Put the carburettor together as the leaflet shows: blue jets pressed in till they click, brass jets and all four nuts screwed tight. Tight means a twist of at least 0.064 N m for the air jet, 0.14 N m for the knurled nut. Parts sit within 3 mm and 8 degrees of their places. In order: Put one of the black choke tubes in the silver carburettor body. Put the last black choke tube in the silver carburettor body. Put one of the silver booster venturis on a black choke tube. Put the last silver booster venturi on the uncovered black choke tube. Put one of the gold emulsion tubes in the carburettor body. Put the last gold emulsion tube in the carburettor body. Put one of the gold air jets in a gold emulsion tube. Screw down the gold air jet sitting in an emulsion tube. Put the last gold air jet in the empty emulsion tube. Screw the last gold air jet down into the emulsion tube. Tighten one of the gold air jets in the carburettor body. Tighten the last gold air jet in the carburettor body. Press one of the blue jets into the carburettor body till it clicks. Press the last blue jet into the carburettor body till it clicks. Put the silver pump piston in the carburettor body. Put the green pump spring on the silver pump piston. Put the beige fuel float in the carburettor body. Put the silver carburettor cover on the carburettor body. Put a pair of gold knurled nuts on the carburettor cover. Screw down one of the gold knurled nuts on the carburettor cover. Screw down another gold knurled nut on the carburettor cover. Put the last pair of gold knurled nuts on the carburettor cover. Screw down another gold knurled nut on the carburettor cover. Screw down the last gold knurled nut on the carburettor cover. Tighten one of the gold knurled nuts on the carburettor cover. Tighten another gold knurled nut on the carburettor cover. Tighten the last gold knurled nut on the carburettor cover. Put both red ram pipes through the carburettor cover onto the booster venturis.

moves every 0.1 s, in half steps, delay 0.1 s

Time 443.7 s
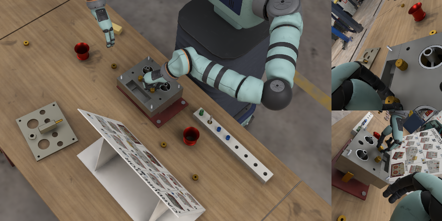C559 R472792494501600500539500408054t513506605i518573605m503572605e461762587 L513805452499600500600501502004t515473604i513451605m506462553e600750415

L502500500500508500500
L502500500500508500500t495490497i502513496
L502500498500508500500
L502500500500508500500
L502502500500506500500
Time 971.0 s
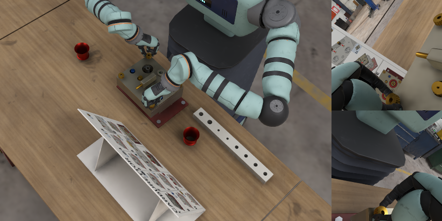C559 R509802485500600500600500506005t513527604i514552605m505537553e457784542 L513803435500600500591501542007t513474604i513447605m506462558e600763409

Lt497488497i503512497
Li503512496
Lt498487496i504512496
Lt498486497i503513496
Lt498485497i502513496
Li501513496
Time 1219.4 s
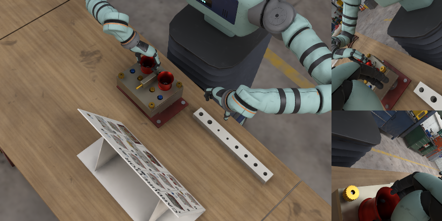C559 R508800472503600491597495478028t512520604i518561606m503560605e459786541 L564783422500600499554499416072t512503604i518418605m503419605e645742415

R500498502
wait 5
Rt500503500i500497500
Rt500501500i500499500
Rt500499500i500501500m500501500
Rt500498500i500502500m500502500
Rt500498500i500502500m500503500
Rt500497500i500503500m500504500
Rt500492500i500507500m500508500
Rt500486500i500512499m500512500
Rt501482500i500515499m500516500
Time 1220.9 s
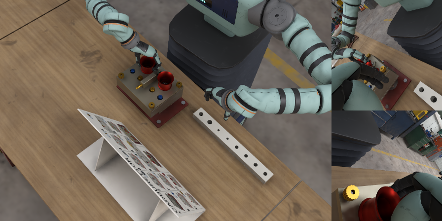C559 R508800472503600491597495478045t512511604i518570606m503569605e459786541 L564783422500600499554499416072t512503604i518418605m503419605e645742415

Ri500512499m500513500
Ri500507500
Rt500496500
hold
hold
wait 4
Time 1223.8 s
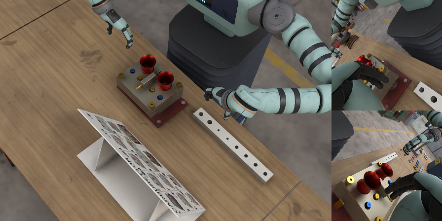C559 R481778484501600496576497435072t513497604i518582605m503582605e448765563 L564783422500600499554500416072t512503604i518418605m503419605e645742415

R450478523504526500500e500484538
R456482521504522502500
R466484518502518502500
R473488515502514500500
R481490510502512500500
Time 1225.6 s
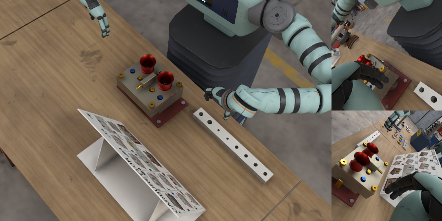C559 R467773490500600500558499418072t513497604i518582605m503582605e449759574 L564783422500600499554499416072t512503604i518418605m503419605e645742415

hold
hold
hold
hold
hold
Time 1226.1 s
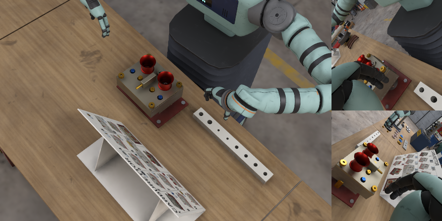C559 R467773490500600500558499418072t513497604i518582605m503582605e449759574 L564783422500600499554499416072t512503604i518418605m503419605e645742415

hold
hold
hold
hold
hold
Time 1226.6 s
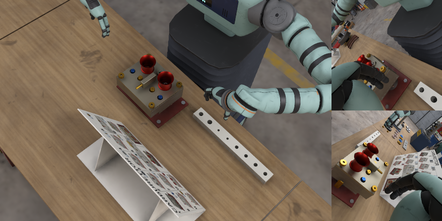C559 R467773490500600500558499418072t513497604i518582605m503582605e449759574 L564783422500600499554499416072t512503604i518418605m503419605e645742415

done
